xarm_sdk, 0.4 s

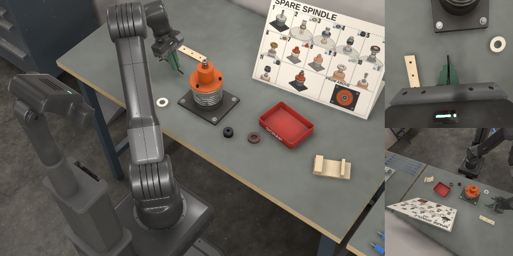R 504 310 43, 0 -25 -97, -100 0 0, 4. Base. Camera -405 -671 1349, 43 45 -78, 64 -77 -9
arm.set_servo_cartesian([504.0, 309.7, 43.4, 180.0, -14.5, -90.0])
arm.set_gripper_position(31)
base.move(0.0, 0.0, 0.0)

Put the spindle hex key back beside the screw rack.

arm.set_servo_cartesian([522.3, 318.5, 50.4, 180.5, -4.8, -111.5])
arm.set_gripper_position(0)
base.move(-0.1, 0.0, 0.0)
